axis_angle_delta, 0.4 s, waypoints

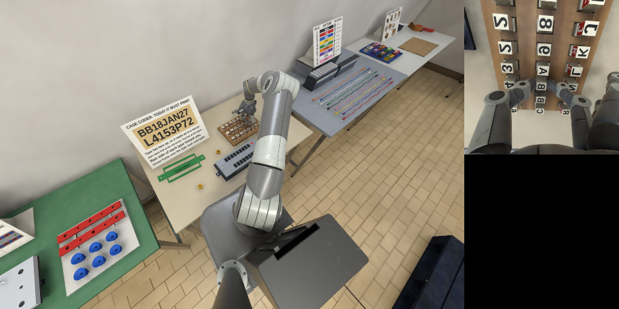R 639 -368 46, 1 0 -100, 99 13 1, 16, tips 0 -21 176, 30 122 159, 0 18 178, -30 122 159. Base. Camera 0 122 872, 46 -26 -85, -50 -87 0

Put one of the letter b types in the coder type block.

position: -0.1 0.0 1.8; rotation: -0.05 0.01 -1.00 0.2; gripper: 0.1; thumb: 0.0 0.9 -0.3; index: 0.0 -1.3 0.9; middle: 0.0 -1.4 -0.5; ring: 0.0 -1.3 0.9
base: 0.0 0.0 0.0
